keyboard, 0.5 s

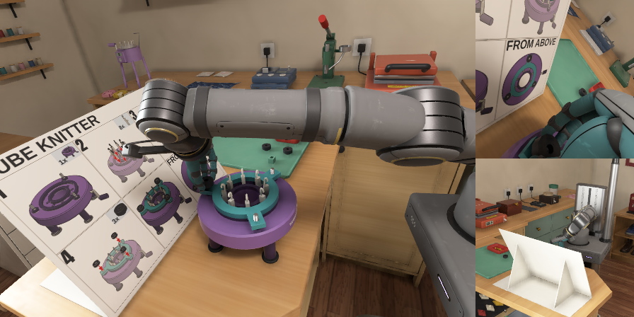R -96 304 428, 0 100 1, 19 -1 98, 21, tips 16 22 104, 19 55 105, 4 56 105. Base. Camera 425, -6 52 85, 99 11 0

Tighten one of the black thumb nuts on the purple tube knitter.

> z17 thumb -1 -8 0 index -1 11 -1 middle 0 7 0
